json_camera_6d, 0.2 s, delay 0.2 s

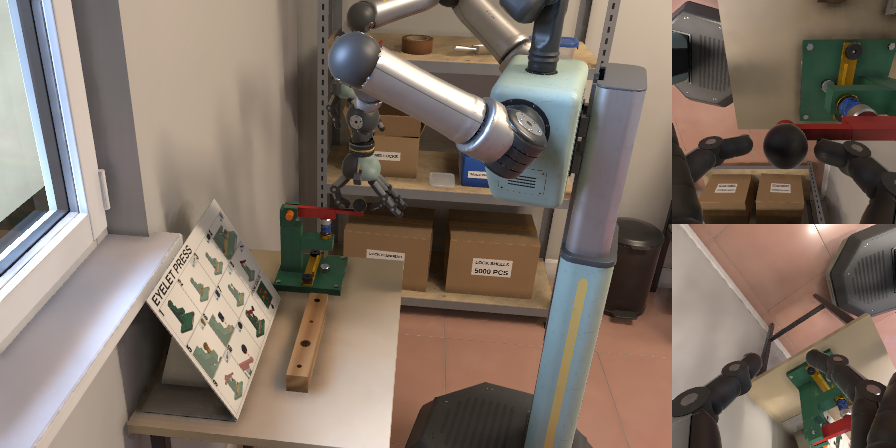R 29 -271 1872, -1 88 47, 79 29 -53, 39, tips 0 -29 145, 23 102 129, 0 27 147, -23 102 129. L 59 -38 1661, -1 88 47, -98 -11 18, 49, tips 0 34 129, 23 -99 132, 0 -33 130, -23 -103 129. Base. Camera 944, 1 -88 -47
{"right": {"position": [0.029, -0.271, 1.872], "rotation": [0.609, -0.364, 0.705, 0.793, 0.295, -0.534], "gripper": 0.039, "thumb": [0.000, -0.029, 0.145], "index": [0.023, 0.102, 0.129], "middle": [0.000, 0.027, 0.147], "ring": [-0.023, 0.102, 0.129]}, "left": {"position": [0.059, -0.038, 1.661], "rotation": [-0.209, 0.462, -0.862, -0.978, -0.108, 0.179], "gripper": 0.049, "thumb": [0.000, 0.034, 0.129], "index": [0.023, -0.099, 0.132], "middle": [0.000, -0.033, 0.130], "ring": [-0.023, -0.103, 0.129]}, "base": [0.000, 0.000, 0.000]}

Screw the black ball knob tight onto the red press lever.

{"right": {"position": [0.029, -0.271, 1.872], "rotation": [0.609, -0.363, 0.705, 0.793, 0.295, -0.534], "gripper": 0.039, "thumb": [0.000, -0.029, 0.145], "index": [0.023, 0.102, 0.129], "middle": [0.000, 0.028, 0.146], "ring": [-0.023, 0.103, 0.129]}, "left": {"position": [0.071, -0.076, 1.639], "rotation": [-0.209, 0.462, -0.862, -0.978, -0.108, 0.179], "gripper": 0.069, "thumb": [0.000, 0.046, 0.145], "index": [0.023, -0.103, 0.128], "middle": [0.000, -0.042, 0.145], "ring": [-0.023, -0.102, 0.130]}, "base": [0.000, 0.000, 0.000]}
